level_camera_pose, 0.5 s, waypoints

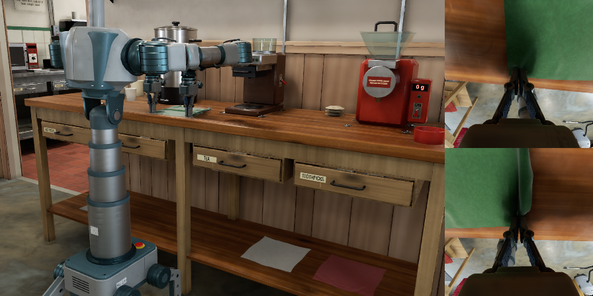R -147 309 1830, 0 100 0, 90 0 -45, 2. L -325 309 1918, 0 100 0, 90 0 -44, 1. Base. Camera 1226, 0 25 97, 100 -1 0
R463577707500600500590500455002 L419577729500600500590500456001 B500500500

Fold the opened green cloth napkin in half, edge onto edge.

R463569709500600500589500454002 L420569731500600500589500455002
